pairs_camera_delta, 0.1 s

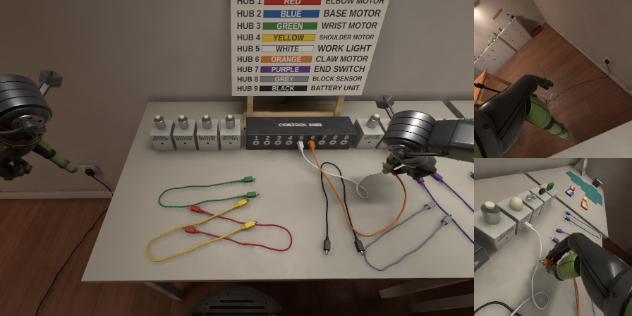R 411 28 590, -2 50 86, 99 -10 8, 6, tips 14 34 125, 23 55 126, 5 55 126, -10 43 56, -22 42 51. L -426 23 493, 0 59 81, 100 1 -1, 96, tips 15 12 123, 23 -106 124, 6 -106 125, -10 -40 66, -21 -39 60. Base. Head 0 52. Camera 550, 0 -62 -79

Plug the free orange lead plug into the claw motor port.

R: position x=+0 y=+0 z=+0 grip=-6 thumb thumb_x=+3 thumb_y=+24 thumb_z=-9 index index_x=-3 index_y=-14 index_z=-6 middle middle_x=+0 middle_y=-11 middle_z=-6 ring ring_x=+0 ring_y=+0 ring_z=+0 little little_x=+0 little_y=+0 little_z=+1 | L: position x=+0 y=+0 z=+0 thumb thumb_x=+0 thumb_y=+0 thumb_z=+0 index index_x=+0 index_y=+0 index_z=+0 ring ring_x=+0 ring_y=+0 ring_z=+0 little little_x=+0 little_y=+0 little_z=+0 | base forward=+0 left=+0 turn_left=+0.0
